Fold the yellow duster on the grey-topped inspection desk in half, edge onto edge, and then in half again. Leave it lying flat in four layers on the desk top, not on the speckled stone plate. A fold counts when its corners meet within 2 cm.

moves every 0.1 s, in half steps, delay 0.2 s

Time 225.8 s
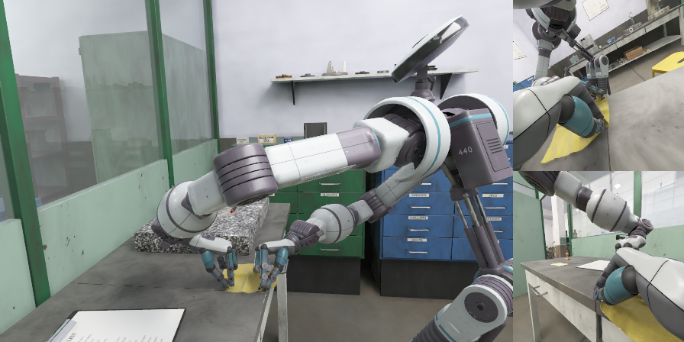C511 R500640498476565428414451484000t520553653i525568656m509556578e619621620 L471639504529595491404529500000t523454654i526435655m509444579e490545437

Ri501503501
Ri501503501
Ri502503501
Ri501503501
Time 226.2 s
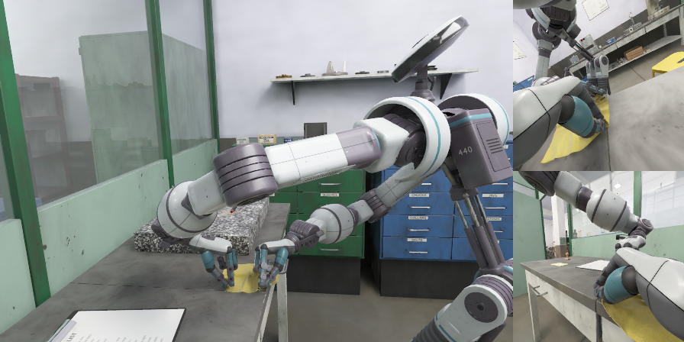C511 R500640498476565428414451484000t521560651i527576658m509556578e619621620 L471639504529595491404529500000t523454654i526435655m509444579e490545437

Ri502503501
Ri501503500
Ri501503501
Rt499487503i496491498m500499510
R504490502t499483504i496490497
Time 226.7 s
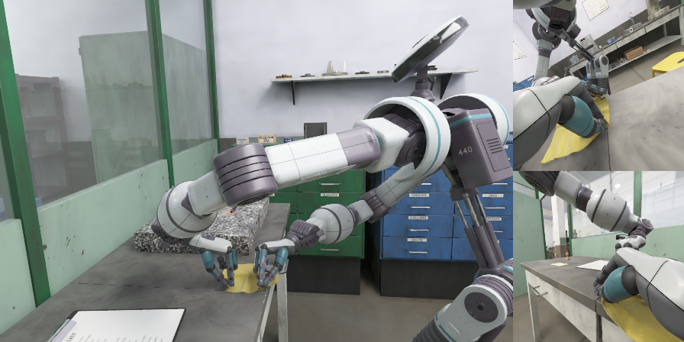C511 R500640498476565428414451484000t522563650i529579658m509556578e619621620 L471639504529595491404529500000t523454654i526435655m509444579e490545437

R510480503t499482503i497495497m500500509
R519464509502498499500t500486501i497507499m500500507
R525454514503496498500t500488500i498510499
R531448522505494497500t500488500i498511500 L496500498
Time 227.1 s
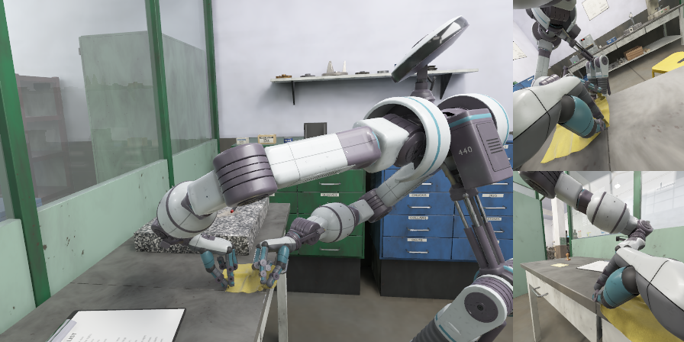C511 R502637499476565428414451484000t521546653i525571655m509555589e619621620 L471639504529595491404529500000t523454654i526435655m509444579e490545437

R537450528506492495500i499507499 L492500496500500503500
R538452532508490494500e496440562 L487500495499500506500
R537454535508490494500e494434563 L483498493500502507500
R536456536507490493500e494428563 L479500491500502507500
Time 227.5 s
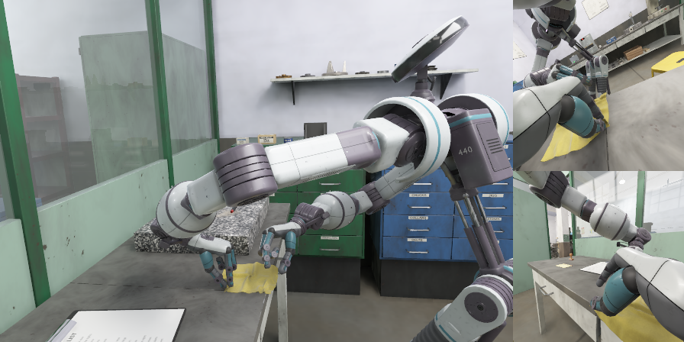C511 R508627504481569430414454478015t521533653i523583655m509555593e620614628 L470639503528596491404528499000t523454654i526435655m509444579e490545437

R537458538505490494500e497420564 L476500488500502510500
R537458538505490494500e498414563 L475498489500500510500
R536460540508492494500 L473498487500500510500
R531464537508492494500 L476500488500502510500
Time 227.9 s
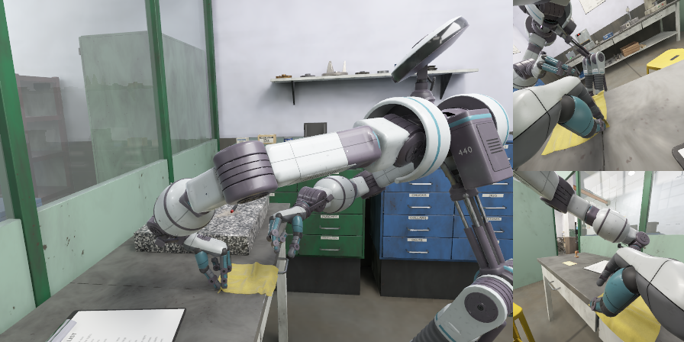C511 R516619512488573433414459471016t521532653i523584654m509555593e620601641 L465639501522597491403522500000t523454654i526435655m509444579e490543437

R526470533506492495500 L477500489501502509500
R519478523504494495500 L483500493500500507500
R512484516 L487500495499500506500
R506492508 L492500496
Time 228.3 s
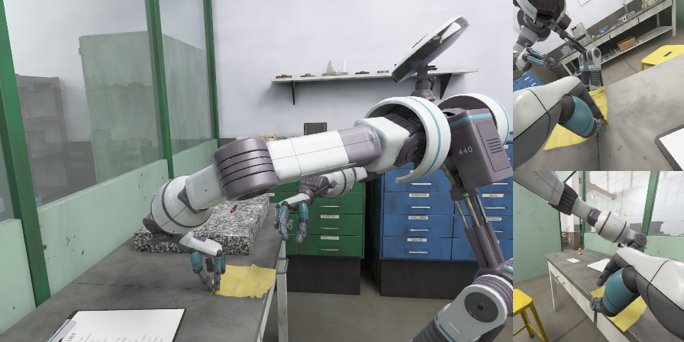C511 R523611519494577436414463464016t521532653i523584654m509555593e621584652 L460638499516598491401516501000t523454654i526435655m509444579e491541436

R502496503500498500500
L497500500
hold
hold
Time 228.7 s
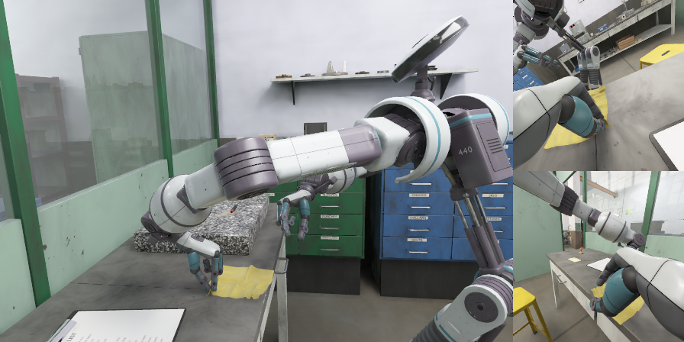C511 R524610521495577436414464463016t521532653i523584654m509555593e621582654 L459638498514599491401515501000t523454654i526435655m509444579e491541436

L500500500501500502500
hold
hold
hold
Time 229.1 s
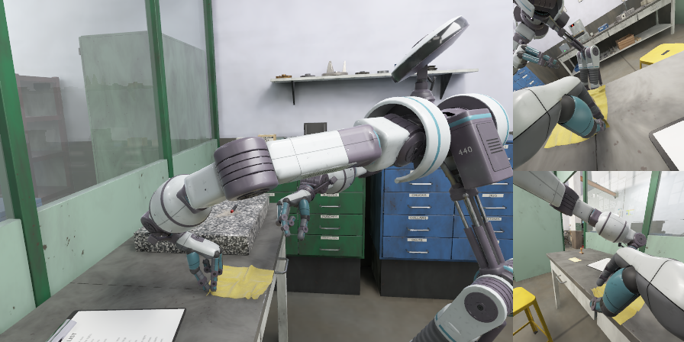C511 R524610520495577436414464463016t521532653i523584654m509555593e621581654 L458639499514599491401514501000t523454654i526435655m509444579e491541436

R499498498499500498500
R501496494496500498500
R502490489490500497500e499502498
R501484484485502496500e498504497
R500476480480502492500e495504496
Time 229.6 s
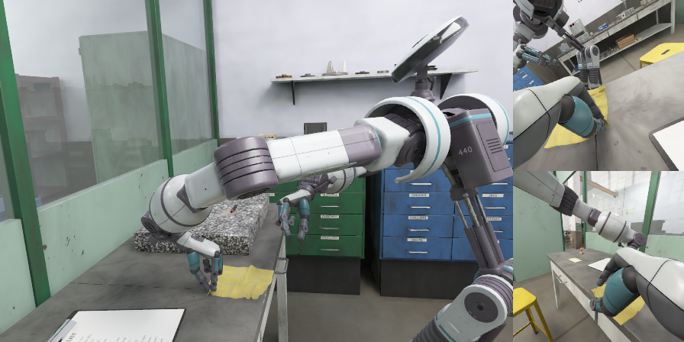C511 R524610520496576435414464464016t521532653i523584654m509555593e621581653 L459639498514599491401514501000t523454654i526435655m509444579e491541436

R501472474473502490500e495508494
R499464471467502489500e494510492
R496458471463504487500e495512489
R495452472458504483500e495514489
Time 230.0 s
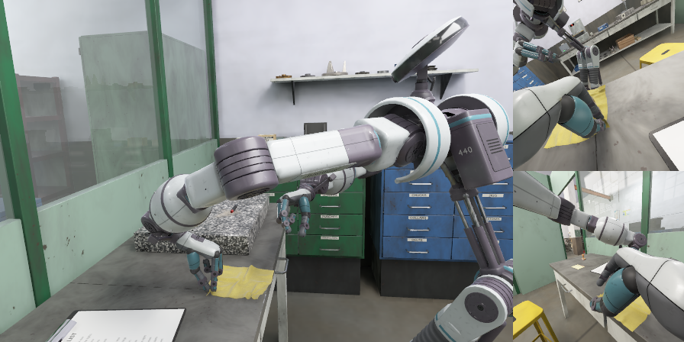C511 R524604515499564424412464471016t521532653i523584654m509555593e619582652 L459639499514599491401514501000t523454654i526435655m509444579e491541436

R493444473453506482500e493516487
R488440477448508479500e492518486
R483438480444508474500e490522483
R477436485441510469500e489524478
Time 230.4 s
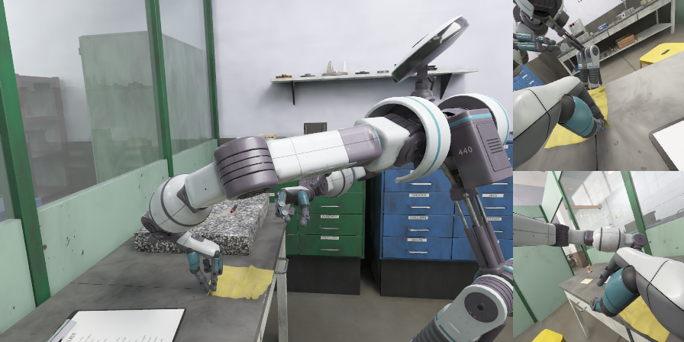C511 R523592508502539408407468484016t521532653i523584654m509555593e618585650 L459639498514599491401514501000t523454654i526435655m509444579e491541436

R473440490438510466500e488528477
R467444495435512461500e486528473
R463452500431510456500e483530470
R456458504429510453500e483528466
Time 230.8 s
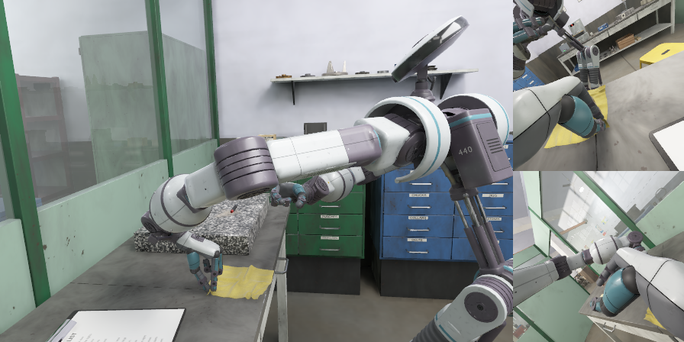C511 R518578505500498400401487500016t521532653i523584654m509555593e615590645 L459639498514599491401514501000t523454654i526435655m509444579e491541436

R453470507427508446500e482530464
R450484506426508442500e481532460
R449500507424508439500e480532458
R449516507425508436500e479534454
